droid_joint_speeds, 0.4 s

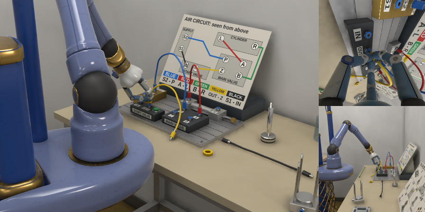R joints -88 39 -31 113 -35 26 110, 394 354 83, 56 -10 -82, 79 -23 57, 3, tips 0 -6 143, 10 3 145, -11 3 145. Torso joints 581. Base. Camera -334 -1049 731, 44 80 -40, 87 -49 0

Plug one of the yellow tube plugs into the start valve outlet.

[0.00, 0.01, 0.00, 0.00, 0.00, -0.01, 0.01, 1.00, 0.000, 0.006, -0.003, -0.004, -0.004, -0.004, 0.005, -0.003, -0.005, 0.000, 0.000, 0.000, 0.000]
